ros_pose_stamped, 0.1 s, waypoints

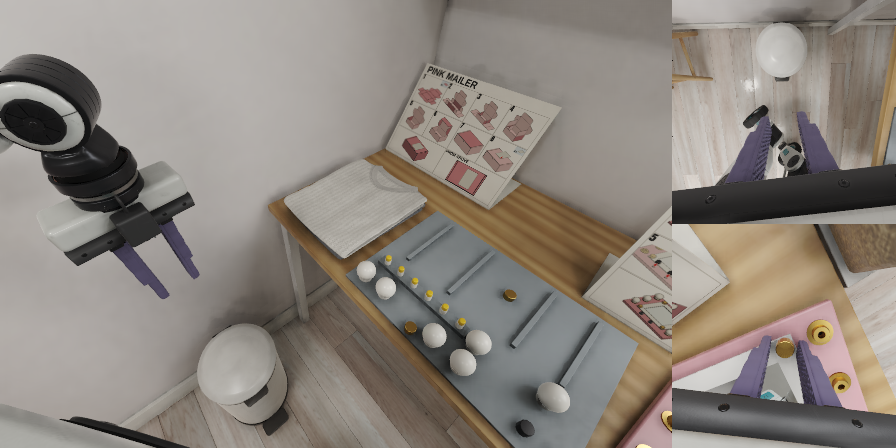R 253 -732 44, -1 0 -100, -98 -21 1, 34. L 319 303 224, 0 0 -100, 86 -51 0, 36. Base. Camera 148 19 586, 67 16 -73, 23 -97 0
right_pose: {position: {x: 0.2529, y: -0.7324, z: 0.0437}, orientation: {x: 0.779, y: -0.627, z: -0.004, w: 0.000}}
right_gripper: {position: 0.0344}
left_pose: {position: {x: 0.3194, y: 0.3026, z: 0.2238}, orientation: {x: -0.868, y: -0.497, z: 0.000, w: 0.000}}
left_gripper: {position: 0.0355}
base: {forward: 0.0000, left: 0.0000, turn_left: 0.000}

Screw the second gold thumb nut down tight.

right_pose: {position: {x: 0.2531, y: -0.7326, z: 0.0435}, orientation: {x: 0.855, y: -0.518, z: -0.002, w: -0.003}}
left_pose: {position: {x: 0.3194, y: 0.3026, z: 0.2238}, orientation: {x: -0.871, y: -0.492, z: -0.001, w: 0.000}}
